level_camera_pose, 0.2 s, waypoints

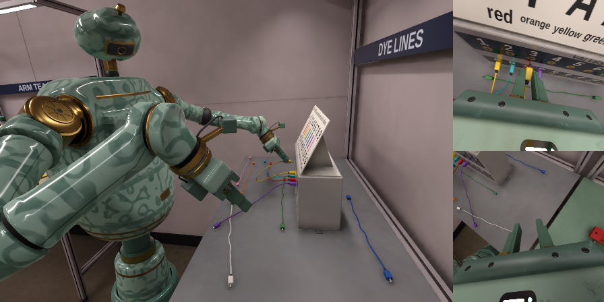R 6 223 417, 54 78 33, 53 -1 -85, 30. L 248 368 1058, 60 79 -14, -24 1 -97, 13. Base. Camera 528, -2 28 96, 100 8 0
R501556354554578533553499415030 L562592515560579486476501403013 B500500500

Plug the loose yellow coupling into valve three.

R502556354 L563592514560579486476501403000
